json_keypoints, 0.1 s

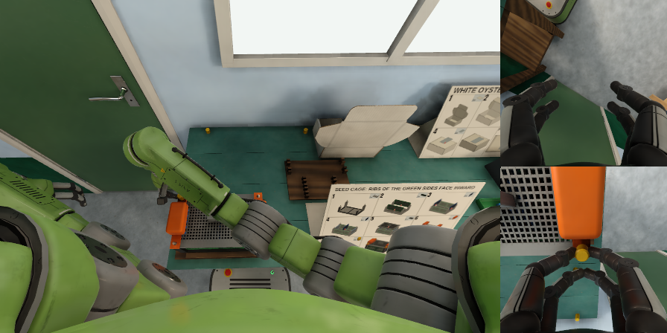R 361 232 937, 0 0 -100, -2 100 0, 13, tips 19 -16 146, 18 13 146, -18 5 143, -18 -5 143. L 297 573 958, -1 -1 -100, -58 82 0, 79, tips 19 47 146, 18 -48 146, -18 -48 146, -18 47 146. Base. Head 0 60. Camera 99 4 1557, 50 0 -87, 0 -100 0
{"right": {"points": [360.5, 231.3, 1056.7, 361.4, 215.5, 936.6, 360.6, 248.2, 936.7], "thumb": [18.7, -15.8, 145.9], "index": [18.4, 12.8, 145.6], "middle": [-18.4, 5.4, 143.2], "ring": [-18.4, -5.2, 143.3]}, "left": {"points": [297.7, 573.6, 1077.8, 268.5, 613.4, 957.8, 325.4, 532.5, 957.9], "thumb": [18.5, 47.4, 146.0], "index": [18.4, -47.5, 146.4], "middle": [-18.4, -48.1, 146.3], "ring": [-18.4, 47.5, 146.2]}, "base": [0.0, 0.0, 0.000], "head": [-0.001, 1.048]}

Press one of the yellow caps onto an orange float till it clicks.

{"right": {"points": [360.7, 231.4, 1054.1, 361.2, 221.8, 934.1, 360.7, 242.0, 934.1], "thumb": [18.7, -14.3, 145.4], "index": [18.4, 10.4, 144.6], "middle": [-18.4, 3.9, 142.3], "ring": [-18.4, -3.7, 142.3]}, "left": {"points": [297.6, 573.4, 1077.8, 268.5, 613.2, 957.8, 325.3, 532.3, 957.9], "index": [18.4, -47.0, 146.3], "middle": [-18.4, -47.8, 146.1], "ring": [-18.4, 47.6, 146.0]}, "base": [-0.2, 0.2, 0.000]}
